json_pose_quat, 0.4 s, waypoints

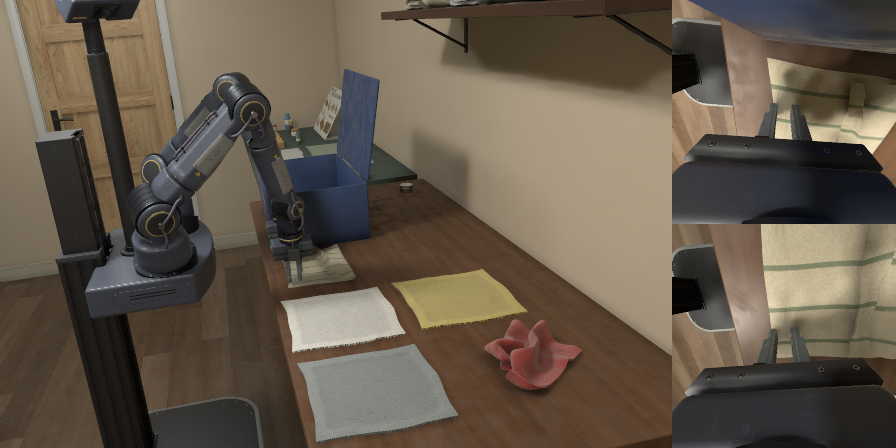R 392 -83 14, 0 13 -99, 100 1 0, 18. L 394 71 13, 0 0 -100, 100 1 0, 19. Base. Camera 247 -1635 711, 17 93 -33, 98 -20 -8
{"right": {"position": [0.392, -0.083, 0.014], "rotation": [0.048, -0.703, -0.708, -0.047], "gripper": 0.018}, "left": {"position": [0.394, 0.071, 0.013], "rotation": [0.000, 0.705, 0.709, 0.001], "gripper": 0.019}, "base": [0.000, 0.000, 0.000]}

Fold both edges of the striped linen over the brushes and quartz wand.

{"right": {"position": [0.391, -0.084, 0.013], "rotation": [0.047, -0.703, -0.708, -0.048]}, "left": {"position": [0.394, 0.071, 0.012], "rotation": [0.002, 0.705, 0.709, 0.002]}, "base": [0.000, 0.000, -0.001]}
